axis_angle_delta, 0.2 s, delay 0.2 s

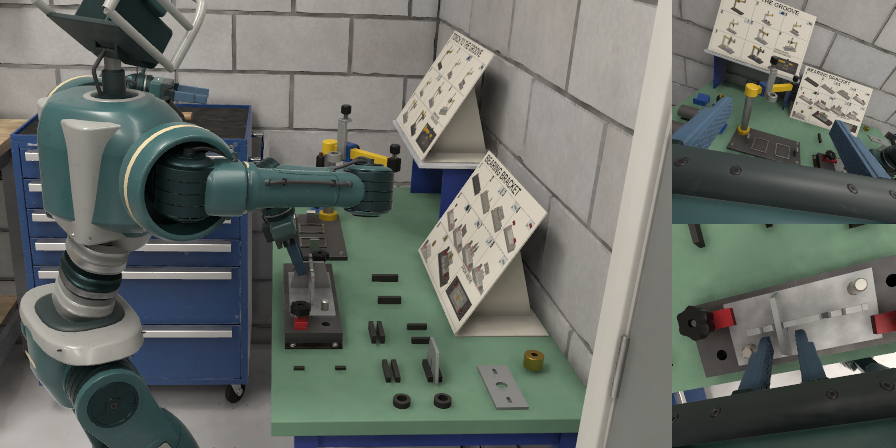R 389 -37 84, 31 -18 -93, -52 -85 -1, 26. L 386 400 357, 87 -48 -12, -47 -88 8, 110. Base. Camera -418 -1258 750, 55 75 -36, 82 -58 4

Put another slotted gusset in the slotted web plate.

right position: 0.0 0.0 1.3; rotation: -0.29 -0.92 -0.24 0.1
base: 0.0 0.0 0.0
